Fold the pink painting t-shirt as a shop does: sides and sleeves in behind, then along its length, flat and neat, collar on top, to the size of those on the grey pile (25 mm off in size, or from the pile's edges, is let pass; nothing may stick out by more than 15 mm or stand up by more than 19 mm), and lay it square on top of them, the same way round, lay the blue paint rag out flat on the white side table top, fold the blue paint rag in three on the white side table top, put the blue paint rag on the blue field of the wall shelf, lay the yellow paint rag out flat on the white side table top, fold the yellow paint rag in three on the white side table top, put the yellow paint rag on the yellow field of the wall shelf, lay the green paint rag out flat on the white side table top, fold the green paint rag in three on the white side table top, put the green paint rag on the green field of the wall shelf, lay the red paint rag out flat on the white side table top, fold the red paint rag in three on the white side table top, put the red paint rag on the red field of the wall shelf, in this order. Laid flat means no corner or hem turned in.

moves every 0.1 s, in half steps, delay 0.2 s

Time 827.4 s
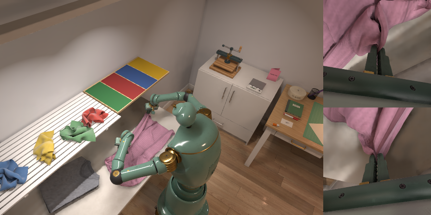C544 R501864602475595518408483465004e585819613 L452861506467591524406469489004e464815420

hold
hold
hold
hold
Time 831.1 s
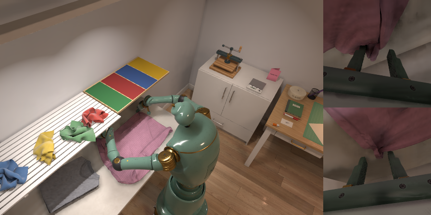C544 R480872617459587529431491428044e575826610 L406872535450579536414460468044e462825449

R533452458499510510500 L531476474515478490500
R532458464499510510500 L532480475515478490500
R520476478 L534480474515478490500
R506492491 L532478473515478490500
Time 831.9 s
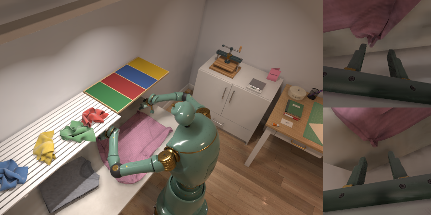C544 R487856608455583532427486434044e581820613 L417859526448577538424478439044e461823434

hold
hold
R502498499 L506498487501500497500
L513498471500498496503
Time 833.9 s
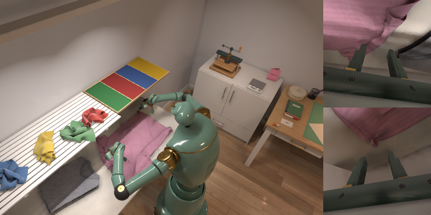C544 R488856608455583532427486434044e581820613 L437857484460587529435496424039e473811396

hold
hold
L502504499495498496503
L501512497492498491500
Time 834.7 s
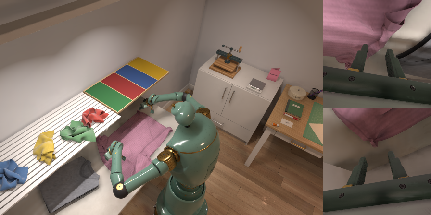C544 R488856608455583532427486434044e581820613 L436861483467592521436495423037e471813400

L499528498480496479500
L499530498480496479500
L499534498486496485500
L499536498491498494500
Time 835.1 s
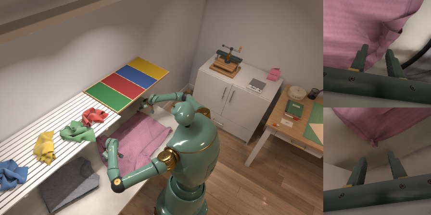C544 R488856608455583532427486434044e581820613 L435869483484599505438494422037e466816411

L500532500496498498500
L499522498500500500492
L498512497
L497502492500500500490
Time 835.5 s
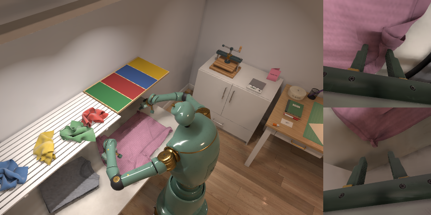C544 R488856608455583532427486434044e581820613 L435875483488599500439493421037e465818413

L495500492500498500490
L496500493500500500494
L496500493
L496498493500500500493
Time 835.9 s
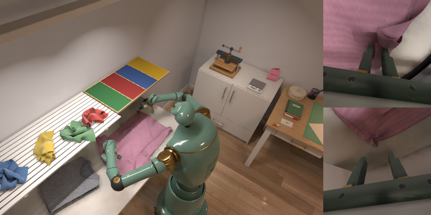C544 R488856608455583532427486434044e581820613 L434876481488599501439493421013e466819413

L496498493500500500493
L496498493501500502495
L495492492
L494484490500500500500
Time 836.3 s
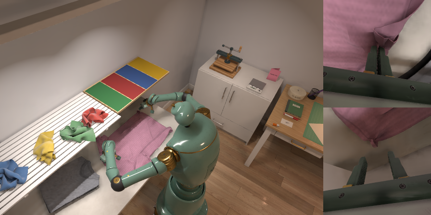C544 R488856608455583532427486434044e581820613 L433876480488599501439493421002e466819412

L493480488
L491482489
L492482491
L493482493
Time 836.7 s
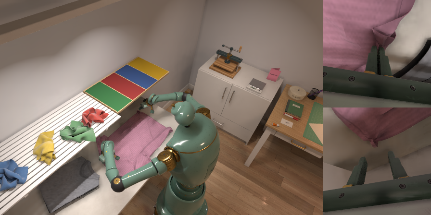C544 R488856608455583532427486434044e581820613 L431873478487599501439493421002e466817410

L497488495
hold
hold
hold
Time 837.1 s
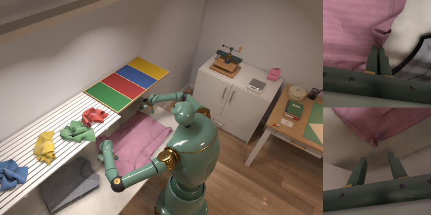C544 R488856608455583532427486434044e581820613 L430871476487599501439493421002e466816409

L496496493
L489494486
L481496481
L479500478497500502500
L479504478489500509500
L478508480481500514500
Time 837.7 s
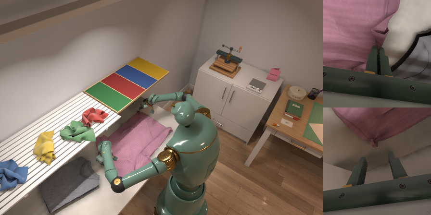C544 R488856608455583532427486434044e581820613 L428870474488599501439493421002e467815408

L481510481476500518500
L484512482477498519500e493500516
L490510487482500516500
L492506491487500510500
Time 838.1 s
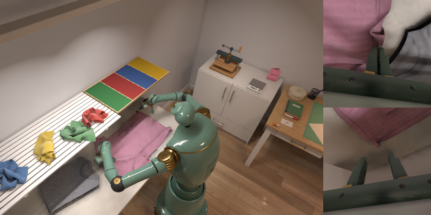C544 R488857608455583532427486434044e581820613 L423872470479597488440478423002e466816410

L497502495493500504500
hold
hold
L502500499
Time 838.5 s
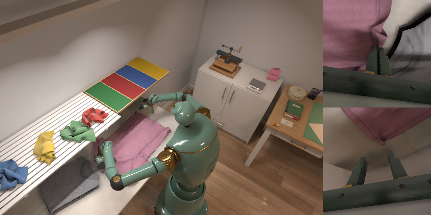C544 R488857608455583532427486434044e581820613 L421874468471593479442466426002e465816412

hold
hold
L500504500
L499508498500500500519
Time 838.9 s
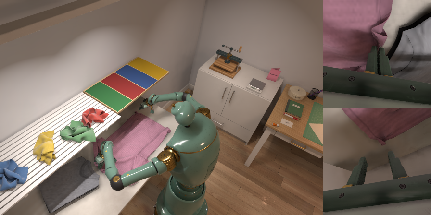C544 R488856608455583532427486434044e581820613 L421874468471593479442466426002e465816412

L498506497
L497502495498500501516
L499492494
L500482496500500500504
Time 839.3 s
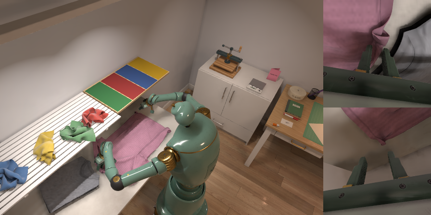C544 R488856608455583532427486434044e581820613 L421875467471593479442465426027e465817412

L498466497
L498454501
L498448513
L499454524501500502505
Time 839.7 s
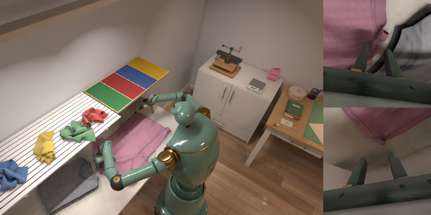C544 R488856608455583532427486434044e581820613 L420868467471593479442465426031e465814412

L499472540509508504500
L501488551517516508500
L502494556522520512500
L503494557524520511500
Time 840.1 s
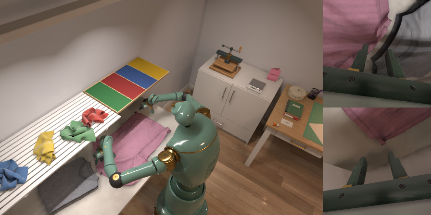C544 R488857608455583532427486434044e581820613 L420862475467594486439468428036e464813414

L502492556524520511500
L500490557524520511500
L504490556524520511500
L508490554524520511500
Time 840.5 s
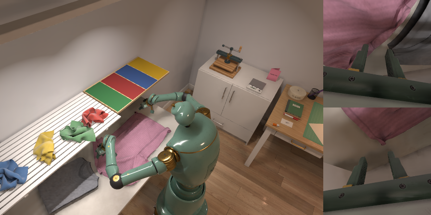C544 R488856608455583532427486434044e581820613 L420861487459591508431475432036e465816414

L507492552524520511500
L503490550522520512500
L503492531514514508500
L502498511
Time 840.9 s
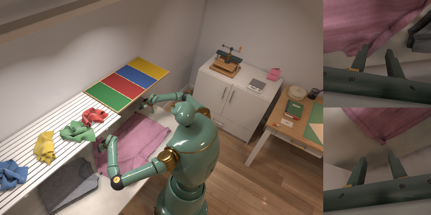C544 R488856608455583532427486434044e581820613 L421859499454584529423479440036e465819413

hold
hold
L496502505499500498500
L489508512495502496500
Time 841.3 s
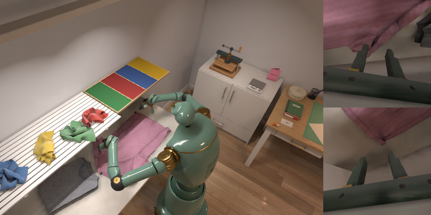C544 R488856608455583532427486434044e581820613 L421858500454583532422480441036e466819413

L480516524491506494500
L474520530489508490500
L475522532489506490500
L475520532488506491500
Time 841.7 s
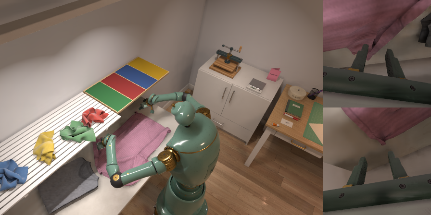C544 R488856608455583532427486434044e581820613 L418861504459586529419480444036e464820418

L477524528488508491500
L480526524490508492500
L482534521492504495500
L485536514496502498500
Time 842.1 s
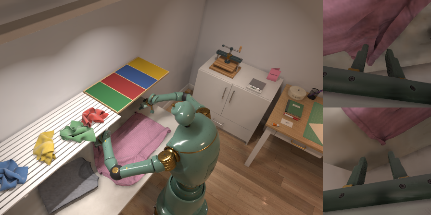C544 R488856608455583532427486434044e581820613 L412867511467592523415482450036e461821431

L491532508
L495524503501500502493
L496514498
L494502494500500500490
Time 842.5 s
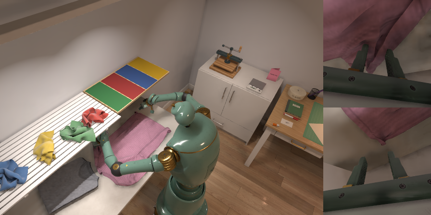C544 R488856608455583532427486434044e581820613 L409874514470593521414483452036e461824438

L492498495500500500490
L492500495500498500490
L492500495
L492500495501500502493
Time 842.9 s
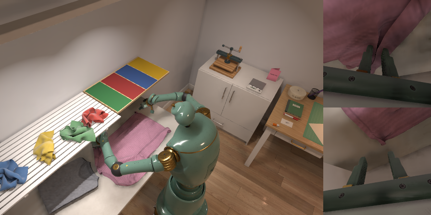C544 R488856608455583532427486434044e581820613 L408875513469593521414483452014e461825439

L493500497501502502493
L494500494500500500495
L491492494
L486484492
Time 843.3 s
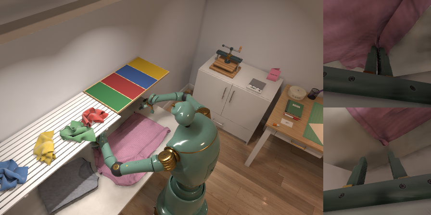C544 R488856608455583532427486434044e581820613 L406876512469593522414483452004e461825439

L484482493
L487482494
L487480494
L487480494
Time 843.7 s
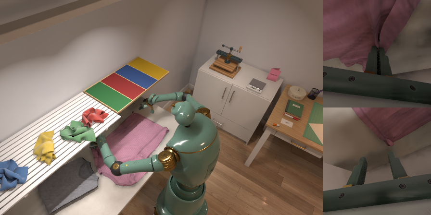C544 R488856608455583532427486434044e581820613 L403872511469593521414483452003e461823439

hold
L497496499
hold
hold
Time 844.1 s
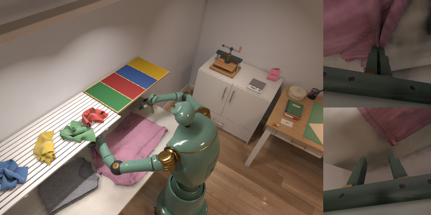C544 R488856608455583532427486434044e581820613 L401870510469593521414483452003e461822440

L502498499
hold
L502500499
L503510501
L504520502
L506522501
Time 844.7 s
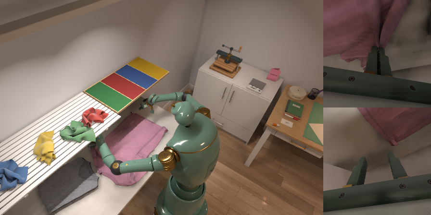C544 R488856608455583532427486434044e581820613 L401870510469593521414483452003e461822440

L506516501500500500519
L504506502
L504496502500500500506
L507480503
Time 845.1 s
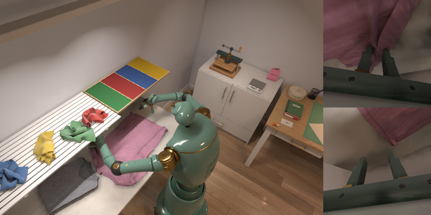C544 R488856608455583532427486434044e581820613 L402875511469593521414483452022e461824440

L511464503501500502505
L519462504507496507500
L528466506515494512500
L533468508517492513500e503496456
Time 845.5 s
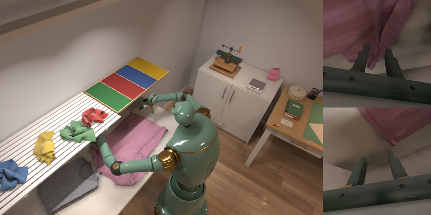C544 R488856608455583532427486434044e581820613 L404869512467591523415481450033e461822437

L533468508516492514500
L533468508516492514500
L530474507517492513500
L519482504
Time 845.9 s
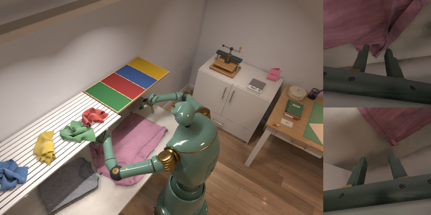C544 R488857608455583532427486434044e581820613 L411863513457585530420479444033e461822430

hold
L500498500500500500500
hold
R503498498
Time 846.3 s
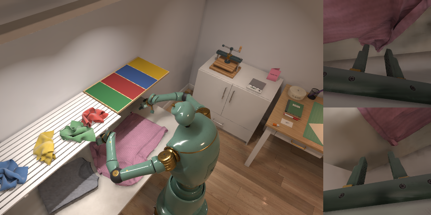C544 R488857608455583532427486434044e581820613 L414860514452581534422479440033e462822426

R509502492498496497500
R519508486495492492505
R530514477492486486500
R538518470489480483500
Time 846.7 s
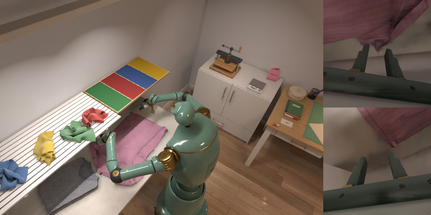C544 R489857607456585530428486432044e581820614 L414860514452581534423479440033e462822426

R543518466487478480500
R547518466486476478500
R546518464487476480500
R546520464487478480504
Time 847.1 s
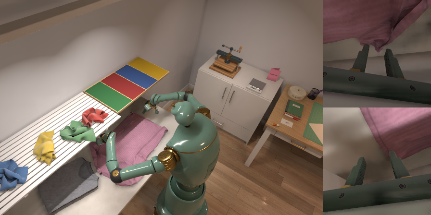C544 R497861601464592517437490423049e585820615 L414860514452581534422479440033e462822426

R545524467485478479500
R542528469486478481500
R533540477490484485497
R525550484494492490500
